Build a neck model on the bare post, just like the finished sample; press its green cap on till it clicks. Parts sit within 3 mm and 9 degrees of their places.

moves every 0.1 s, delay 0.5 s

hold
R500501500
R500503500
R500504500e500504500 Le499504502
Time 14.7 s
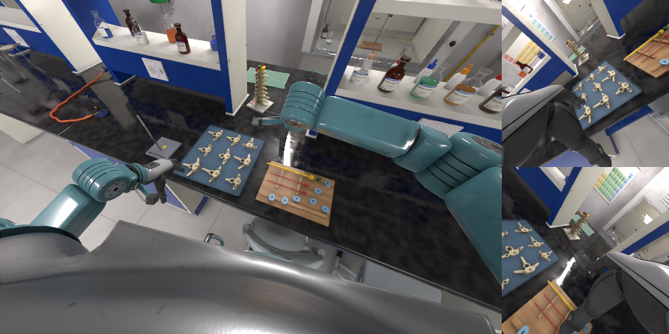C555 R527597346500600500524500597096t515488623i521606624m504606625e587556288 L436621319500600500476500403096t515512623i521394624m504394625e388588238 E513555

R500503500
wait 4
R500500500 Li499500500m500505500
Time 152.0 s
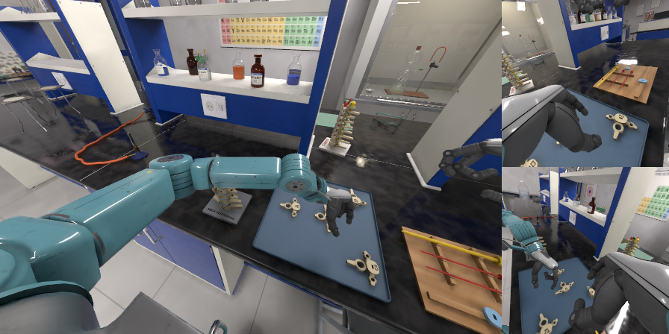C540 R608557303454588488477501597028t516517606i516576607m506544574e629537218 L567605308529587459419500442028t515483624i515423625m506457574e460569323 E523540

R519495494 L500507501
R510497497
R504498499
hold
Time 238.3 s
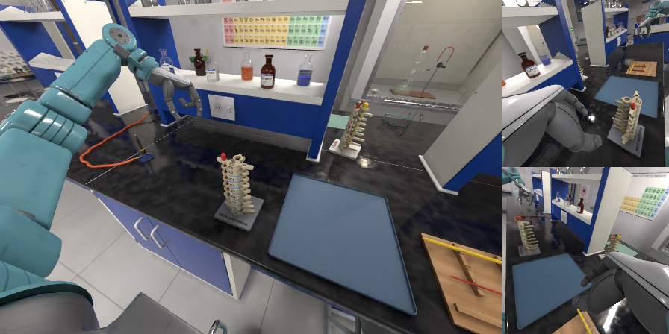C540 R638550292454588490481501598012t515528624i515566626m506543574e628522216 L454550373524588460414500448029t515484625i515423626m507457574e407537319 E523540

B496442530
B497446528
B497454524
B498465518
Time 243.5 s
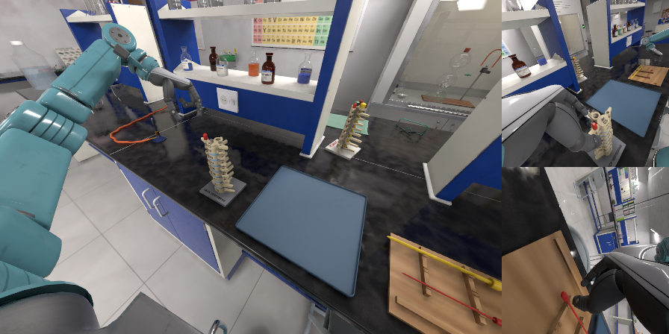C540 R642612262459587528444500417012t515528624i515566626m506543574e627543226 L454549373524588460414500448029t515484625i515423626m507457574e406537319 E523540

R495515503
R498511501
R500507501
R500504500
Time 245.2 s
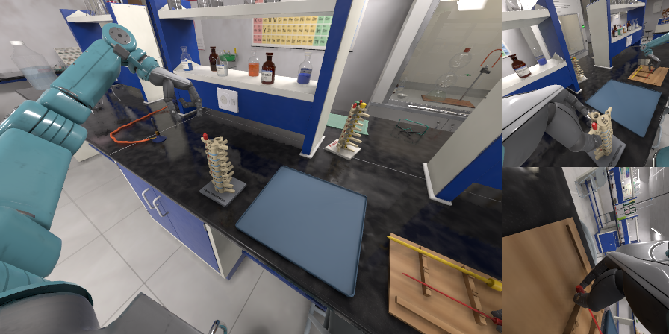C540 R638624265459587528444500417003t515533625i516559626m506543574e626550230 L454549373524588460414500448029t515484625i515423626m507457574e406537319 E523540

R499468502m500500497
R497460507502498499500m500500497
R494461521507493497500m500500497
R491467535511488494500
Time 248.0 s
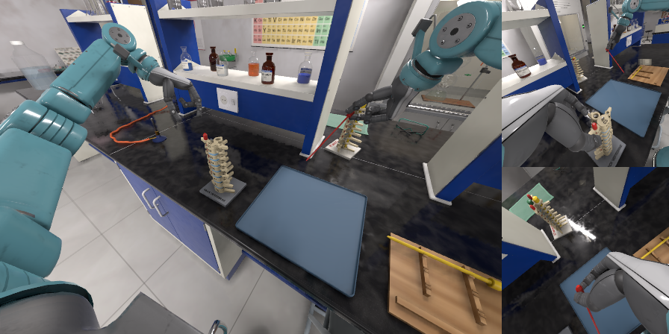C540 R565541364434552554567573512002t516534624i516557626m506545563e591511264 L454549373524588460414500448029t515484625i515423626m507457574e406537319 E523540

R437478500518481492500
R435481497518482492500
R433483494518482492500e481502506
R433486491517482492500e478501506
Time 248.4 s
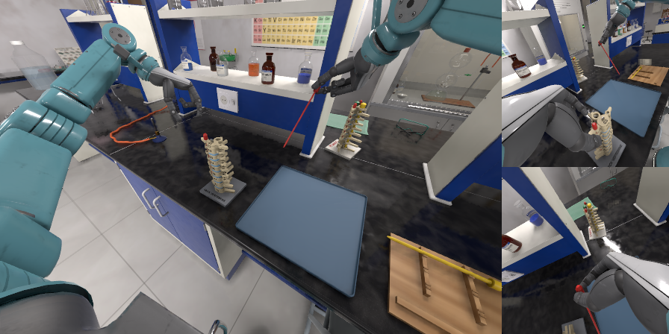C540 R540527370427549547568557546002t516534624i516557626m506545563e580508269 L454550373524588460414500448029t515484625i515423626m507457574e406537319 E523540

R434487490517482493500
R436487490517483493500
R446490491514486494500
R459494493511489496500t500509498i502489496
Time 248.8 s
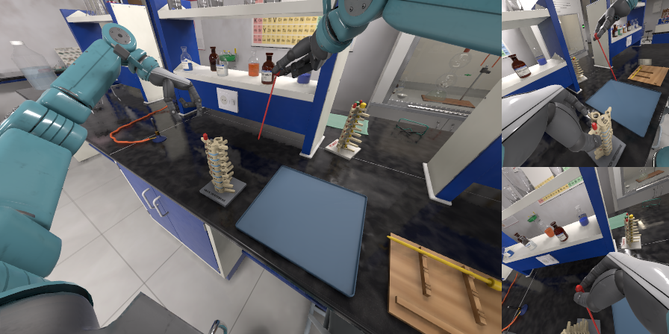C540 R511519369421548538557533576002t516534624i516557626m506545563e571506271 L454549373524588460414500448029t515484625i515423626m507457574e406537319 E523540

R476502495507493498500
R490509498504496499500
R498513500
R500515500t501511497
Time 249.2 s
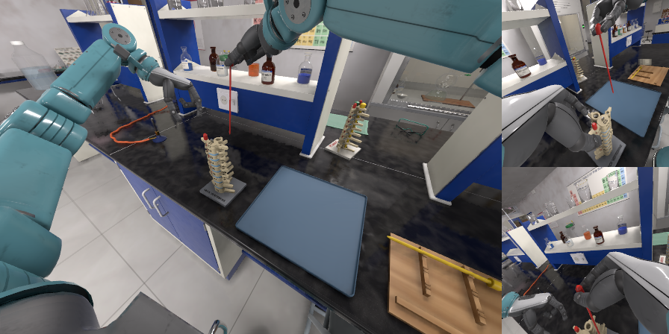C540 R485514365418550529538508592002t516534624i516557626m506545563e559506273 L454550373524588460414500448029t515484625i515423626m507457574e406537319 E523540

R501513501
R500510501
R500506500
R500504500
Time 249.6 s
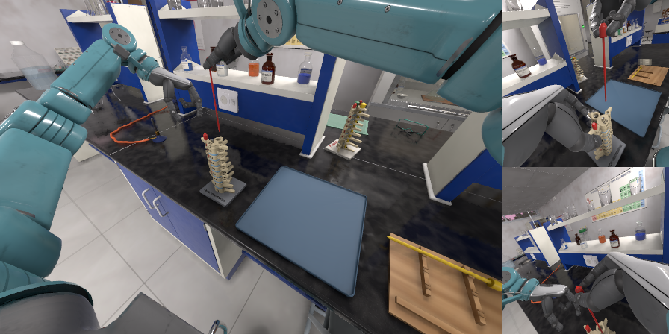C540 R478516363418550527531500595003t515533624i516557625m506545563e557508274 L454550373524588460414500448029t515484625i515423626m507457574e406537319 E523540

R501502500
hold
hold
hold
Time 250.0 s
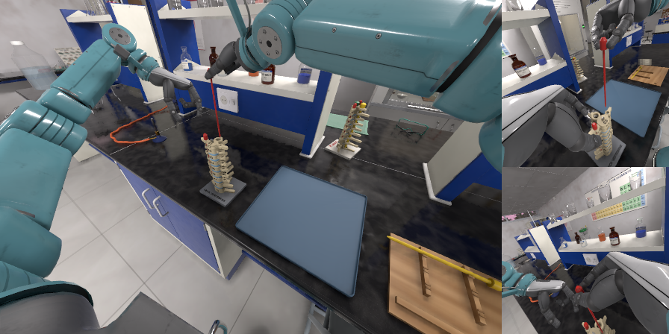C540 R478521364417550527531500595002t515533624i516557625m506545563e559510274 L454550373524588460414500448029t515484625i515423626m507457574e406537319 E523540

R500505502498500500500
R500509503496500500500
R500509504496500500500
R500506503497500501500
R500504501
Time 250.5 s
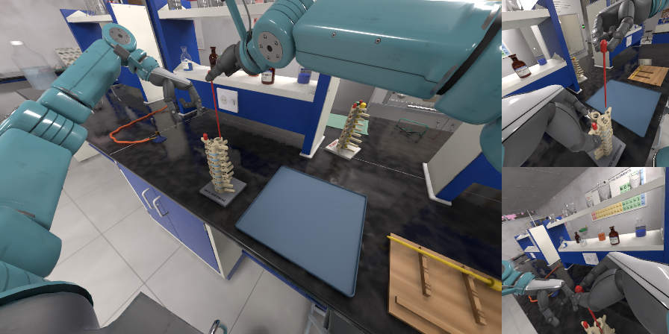C540 R478521364417550527531500595002t515533624i516557625m506545563e559510274 L454550373524588460414500448029t515484625i515423626m507457574e406537319 E523540

R500505500
R501506500
R500507500
R500505500
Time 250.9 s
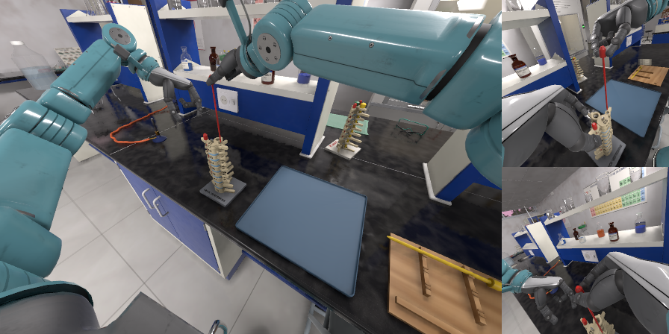C540 R478524365417551525531505595002t515533624i516557625m506545563e558512275 L454550373524588460414500448029t515484625i515423626m507457574e406537319 E523540

hold
Rt502511497i501491497
R500500501
hold
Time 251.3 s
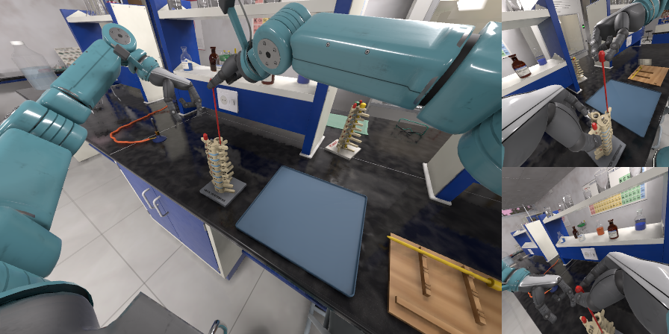C540 R478527365417550524531506595002t515533624i516557625m506545563e558513276 L454550373524588460414500448029t515484625i515423626m507457574e406537319 E523540

hold
R499502499
R499504499500499500500
R500508500
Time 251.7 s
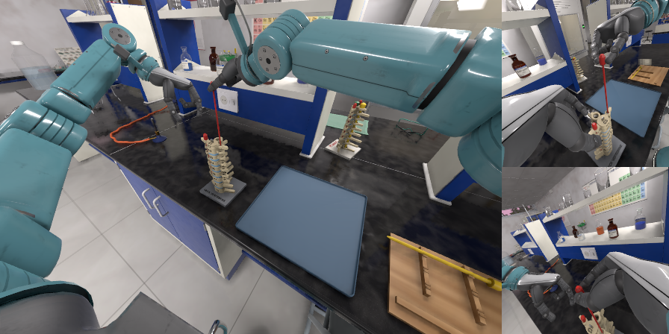C540 R478528365417550524531506595002t515534624i516557625m506545563e558514276 L454550373524588460414500448029t515484625i515423626m507457574e406537319 E523540

R501513501
R501522500e507515505
R500529500e507519506
R499532500e507524506
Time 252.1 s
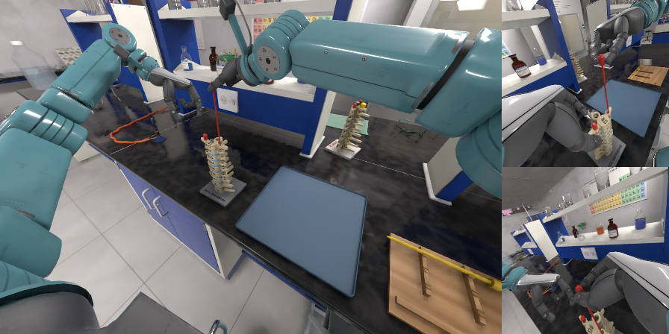C540 R478528365417550524531506595002t515534624i516557626m506545563e558514276 L454550373524588460414500448029t515484625i515423626m507457574e406537319 E523540

R499532500e506524506
R499534500
R499532501t500507498i502492497e502521504
R499532500i501492497e502526504
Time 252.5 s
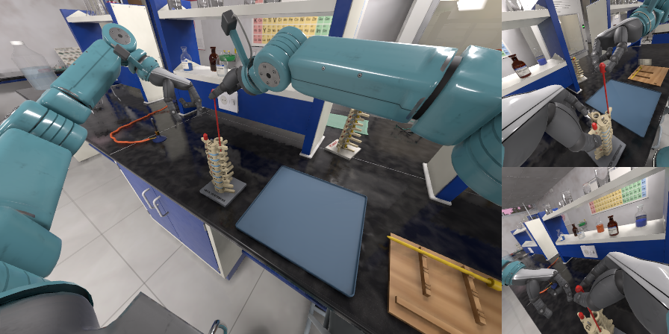C540 R478536365417550524530506595002t515534624i516557626m506545563e561519278 L454550373524588460414500448029t515484625i515423626m507457574e406537319 E523540

R499533499
R500532499
R500530499
R500522499
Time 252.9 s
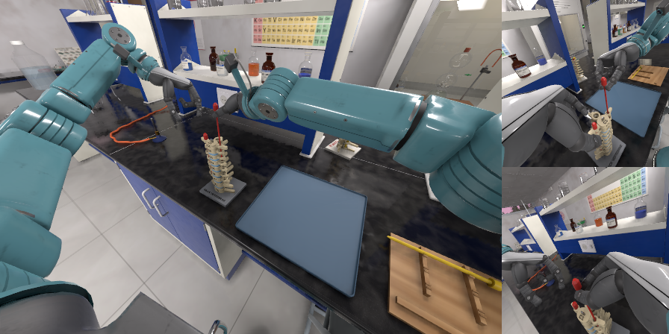C540 R478549365417550524530506595000t516538623i517553624m506545563e563529280 L454549373524588460414500448029t515484625i515423626m507457574e406537319 E523540

R500513499
R501507500e501510500
R501504500e501510500
Re500506500
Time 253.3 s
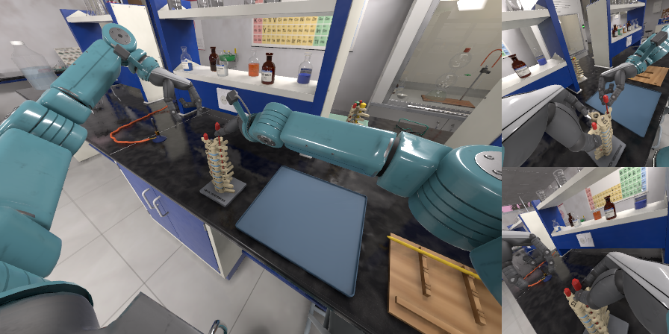C540 R478563365417550524530506595000t516538624i517553624m506545563e563539281 L454550373524588460414500448029t515484625i515423626m507457574e406537319 E523540

R500501500
hold
hold
Ri501493498
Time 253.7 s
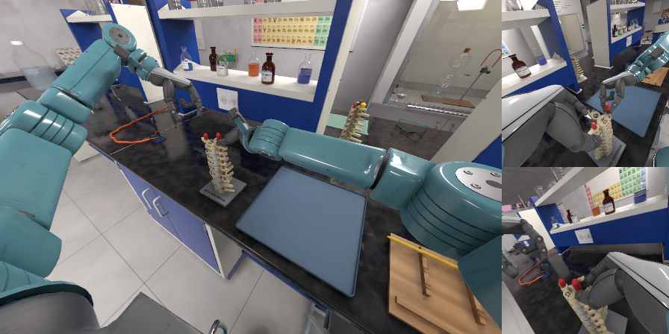C540 R478568365417550524530506595000t516538624i517553624m506545563e564543281 L454549373524588460414500448029t515484625i515423626m507457574e406537319 E523540

Rt500503499i500497499
R499501500t500499500i500501500
hold
R500501501t500499500i500502500
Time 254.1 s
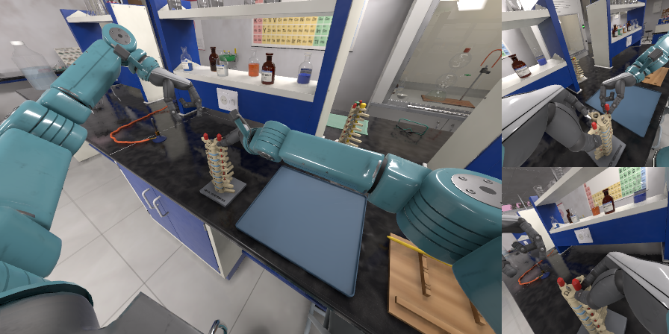C540 R478569365417550524530506595000t516538624i517553624m506545563e564544281 L454550373524588460414500448029t515484625i515423626m507457574e406537319 E523540

Rt500498500i500502500
Rt500497500i499504500
Rt500497500
Ri499503500m500500502
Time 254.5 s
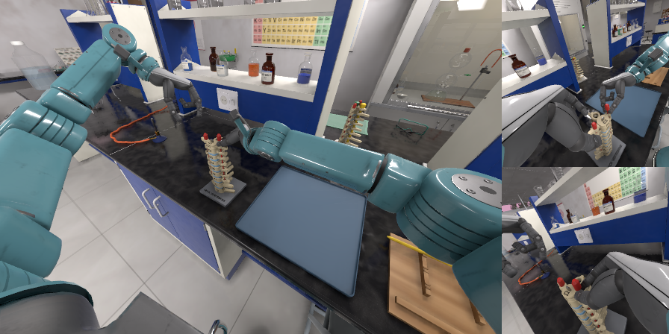C540 R478569365417550524530506595000t516537624i516554625m506545563e564544281 L454550373524588460414500448029t515484625i515423626m507457574e406537319 E523540

Ri500503500
Rt500499501i500504501m500499507
Rm500499504
Rt499499500m500499507
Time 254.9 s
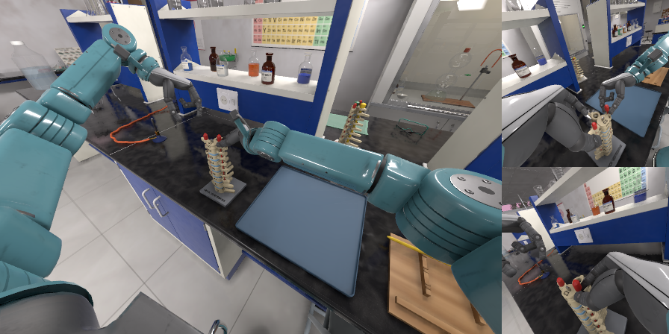C540 R478569365417550524530506595002t516534624i516557624m506545563e564544281 L454550373524588460414500448029t515484625i515423626m507457574e406537319 E523540

Ri499501500m500500505
Rm500500505
Rt500497500i499503500
Rt500496500i500503500
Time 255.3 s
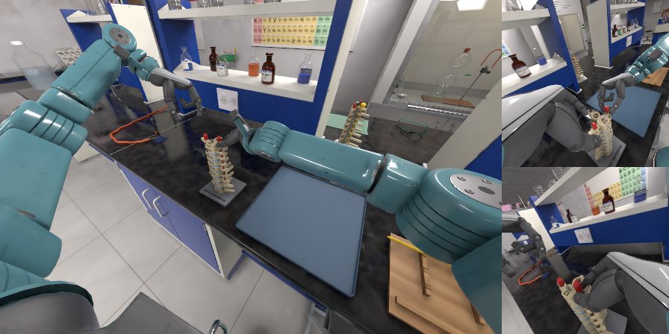C540 R478569365417550524530506595005t516532624i516561625m506544567e564544281 L454550373524588460414500448029t515484625i515423626m507457574e406537319 E523540

hold
hold
hold
hold
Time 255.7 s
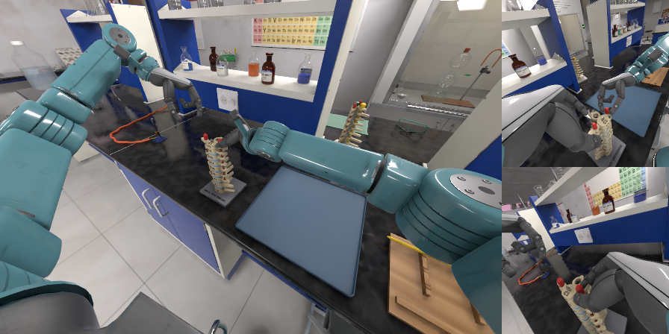C540 R478569365417550524530506595007t515532624i515563625m507544573e564544281 L454550373524588460414500448029t515484625i515423626m507457574e406537319 E523540

R500499499
R500498499
hold
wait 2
R501499500
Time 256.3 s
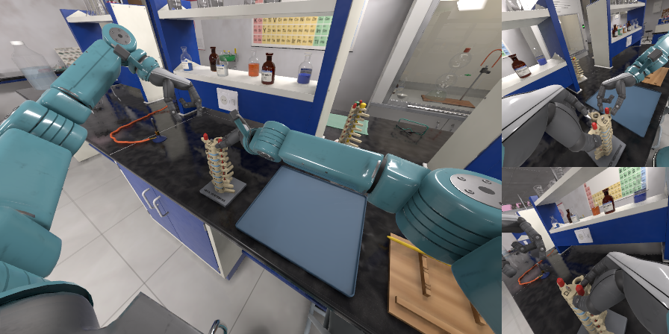C540 R478569365417550524530506595012t515528624i515565625m507544574e564544281 L454550373524588460414500448029t515484625i515423626m507457574e406537319 E523540

R504492499
R508483497
R516477494
R526477492500500499500
R539489488500500498500e539489490
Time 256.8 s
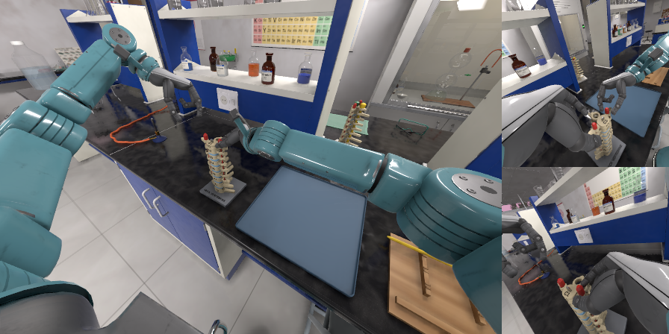C540 R478568365417550524530506595012t515528624i515565625m507544574e564544281 L454550373524588460414500448029t515484625i515423626m507457574e406537319 E523540

R551506483499501498500e550497484
R560514480499501498500e556503478
R564517479499501497500e555505473
R564518479499500497500e552504468
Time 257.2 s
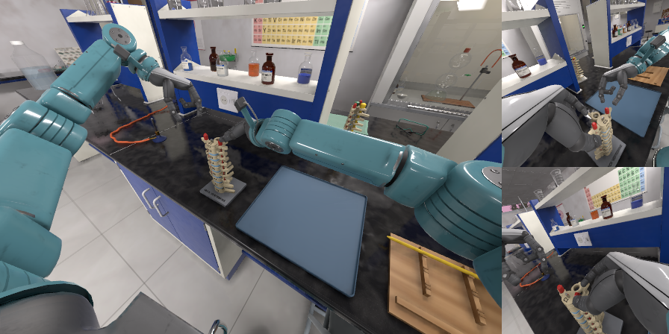C540 R485560362417551524531505595012t515528624i515565625m507544574e572539279 L454550373524588460414500448029t515484625i515423626m507457574e406537319 E523540

R564519479499500497500e548503465
R564520480499500497500e543502463
R563519480499500497500e539500460
R561518480499501497500e533497461
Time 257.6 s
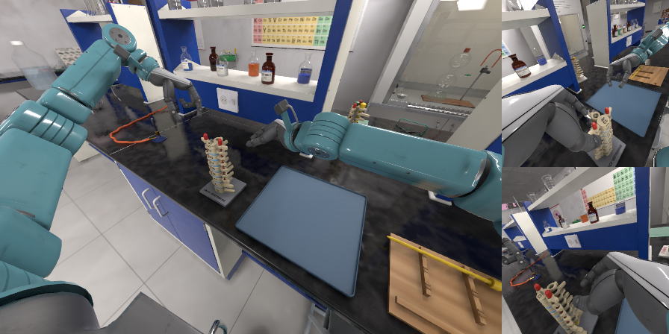C540 R509564354420554525533505594012t515528624i515565625m507544574e594539270 L454550373524588460414500448029t515484625i515423626m507457574e406537319 E523540

R560519479499501497500e530496459
R562518479499501497500e525494460
R563517478499501497500e521491460
R562518478499500497500e517496463
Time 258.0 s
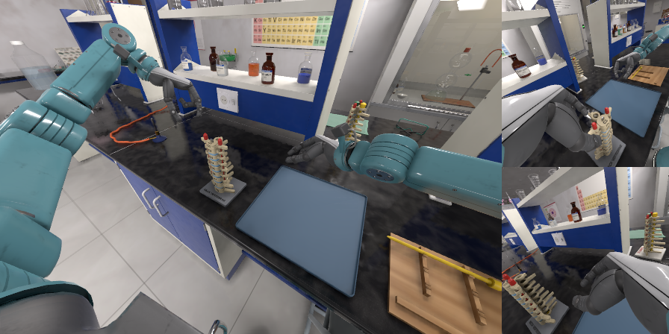C540 R536572346422557526534504594012t515528624i515565625m507544574e612541254 L454550373524588460414500448029t515484625i515423626m507457574e406537319 E523540

R562518479499500497500e515505462
R562517480500501497500e512514464
R560516479500501497500
R561516479499501497500
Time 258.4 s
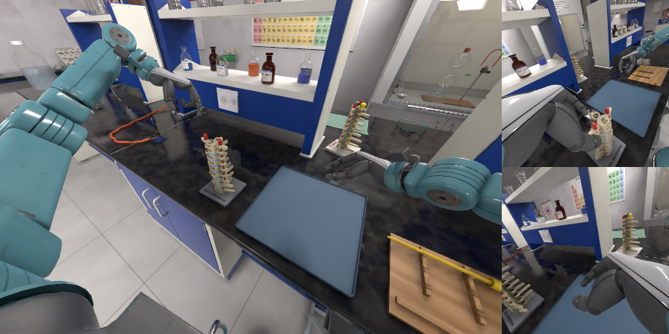C540 R563580336425561527536503593012t515528624i515565625m507544574e623539237 L454550373524588460414500448029t515484625i515423626m507457574e406537319 E523540

R562516479499500497500
R561517479500500497500
R560517479500501497500
R562517478499501497500e500507490
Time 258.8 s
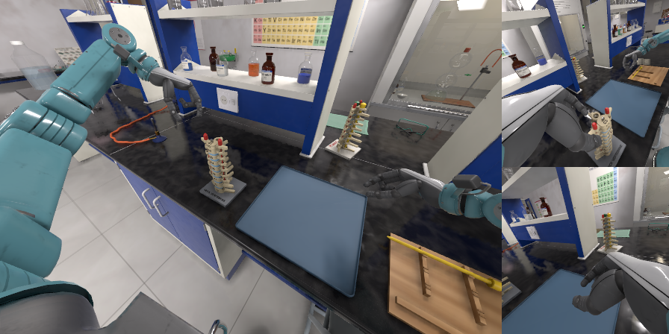C540 R589587327428564528538502593012t515528624i515565625m507544574e629543221 L454550373524588460414500448029t515484625i515423626m507457574e406537319 E523540

R563516478499501497500e500506497
R562516479500501497500e499508504
R558516481500500497500
R543518486500500497500
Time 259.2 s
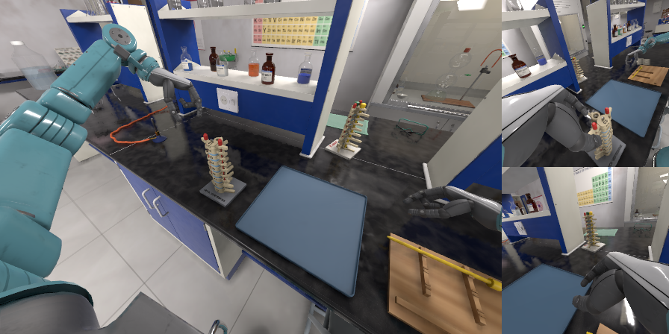C540 R616594318431567528539502592012t515528624i515565625m507544574e629551211 L454550373524588460414500448029t515484625i515423626m507457574e406537319 E523540

R527520491
R514517496499501498500
R505512498
R501507499
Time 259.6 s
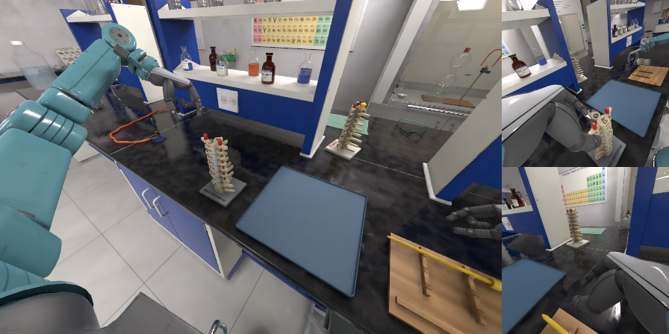C540 R642601309434569528540501592012t515528624i515565625m507544574e629554213 L454550373524588460414500448029t515484625i515423626m507457574e406537319 E523540

hold
hold
hold
B500500495
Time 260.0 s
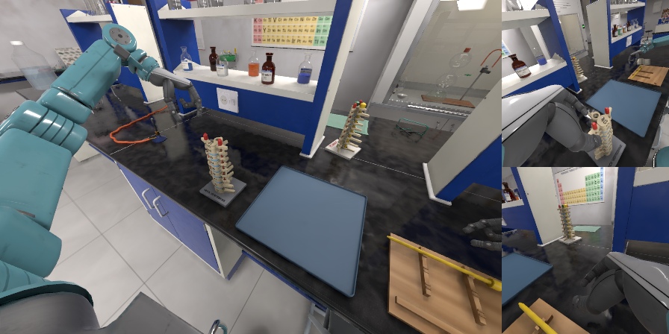C540 R650608306435571528540500592012t515528624i515565625m507544574e628558217 L454550373524588460414500448029t515484625i515423626m507457574e406537319 E523540

B500500481
B500500463
B501499452
R501500500 B501499451
B501499460
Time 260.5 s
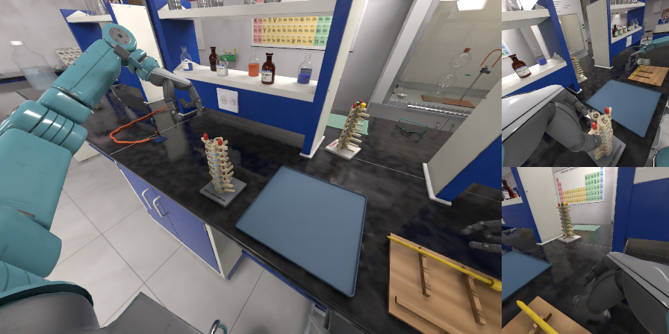C540 R650608306435571528540500591012t515528624i515565625m507544574e628558217 L454550373524588460414500448029t515484625i515423626m507457574e406537319 E523540

B500500476
hold
hold
hold
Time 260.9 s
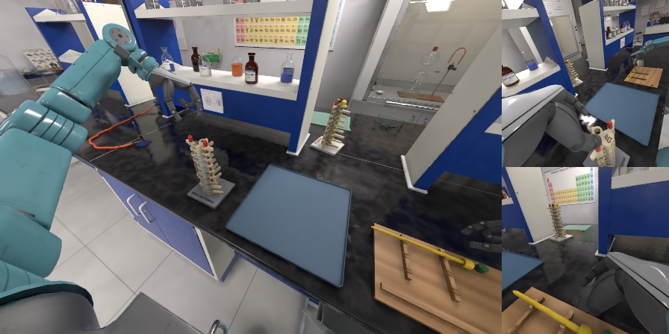C540 R650608306436571528541500591012t515528624i515565625m507544574e627558215 L454550373524588460414500448029t515484625i515423626m507457574e408537321 E523540

hold
hold
hold
hold
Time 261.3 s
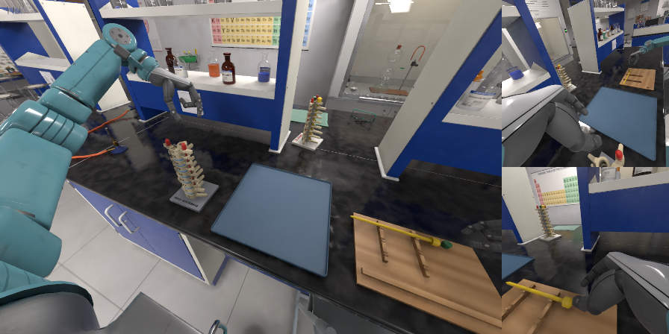C540 R650608306435571528540500591012t515528624i515565625m507544574e628558217 L454550373524588460414500448029t515484625i515423626m507457574e406537319 E523540

R497504501t500496500i500505500
R494509503
R490515504
R486518505
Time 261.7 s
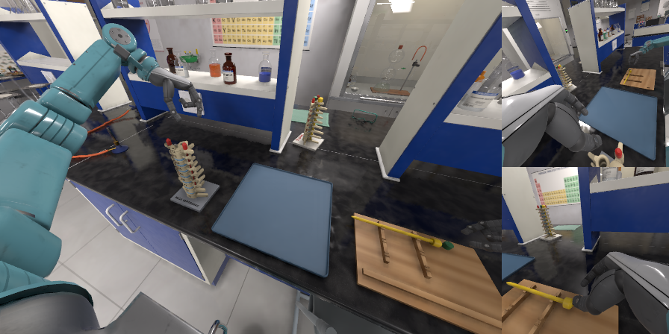C540 R650608306436571528540500591012t515528624i515565625m507544574e628558217 L454550373524588460414500448029t515484625i515423626m507457574e406537319 E523540

R484520505
R484519505
R488517505e496513501
R494515503
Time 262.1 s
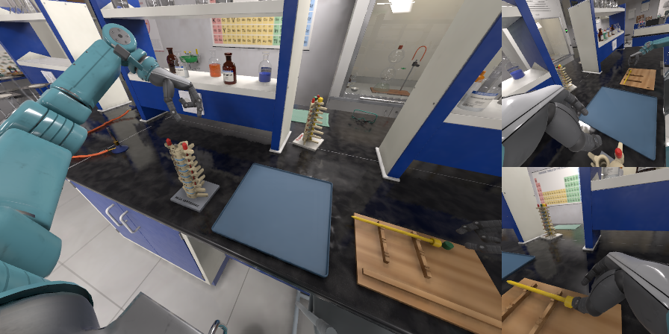C540 R647612307435571528540500591017t515524624i516570625m507544574e627560217 L454550373524588460414500448029t515484625i515423626m507457574e406537319 E523540

R498512501
R500508501
R500504500
hold
